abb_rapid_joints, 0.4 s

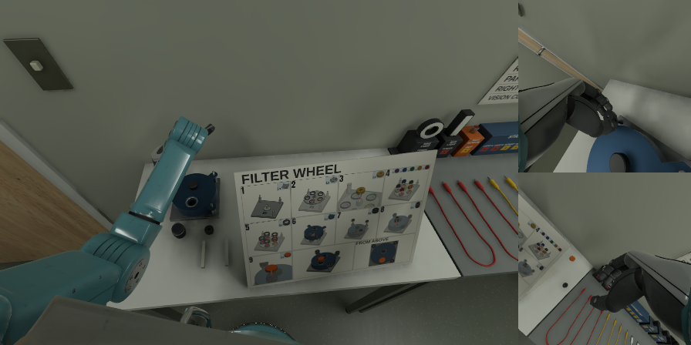R joints 40 57 5 99 71 -98 -11, 467 -438 343, 0 0 -100, 92 39 0, 34, tips 15 22 125, 24 72 125, 6 71 125. L joints 28 8 -11 86 -26 -105 80, 497 336 68, 0 0 -100, -16 -99 0, 20, tips 15 -28 124, 24 -63 125, 6 -63 126. Torso joints 370. Base. Head 10 52. Camera 121 13 619, 60 11 -79, 18 -98 0
T_ROB_R: MoveAbsJ [39.8,56.7,5.1,99.4,71.2,-98.2,-11.1], vmax, fine, tool0;
T_ROB_R: g_MoveTo 34.5;
T_ROB_R: Set_thumb [15.2,22.0,124.6];
T_ROB_R: Set_index [24.2,71.7,125.5];
T_ROB_R: Set_middle [6.1,71.2,125.2];
T_ROB_L: MoveAbsJ [28.3,8.5,-11.0,85.6,-25.8,-104.5,80.5], vmax, fine, tool0;
T_ROB_L: g_MoveTo 19.6;
T_ROB_L: Set_thumb [15.0,-28.3,124.5];
T_ROB_L: Set_index [24.0,-63.0,125.4];
T_ROB_L: Set_middle [6.4,-62.9,125.9];
Set_torso [370.3];
Set_base [0.0,0.0,0.0];
Set_head [10.3,52.1];

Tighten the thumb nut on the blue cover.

T_ROB_R: Set_thumb [15.4,22.1,124.3];
T_ROB_R: Set_index [23.8,71.6,125.2];
T_ROB_R: Set_middle [6.2,71.0,125.2];
T_ROB_L: g_MoveTo 0.5;
T_ROB_L: Set_thumb [17.4,-54.2,115.2];
T_ROB_L: Set_index [21.8,-50.9,121.3];
T_ROB_L: Set_middle [5.8,-49.9,119.6];
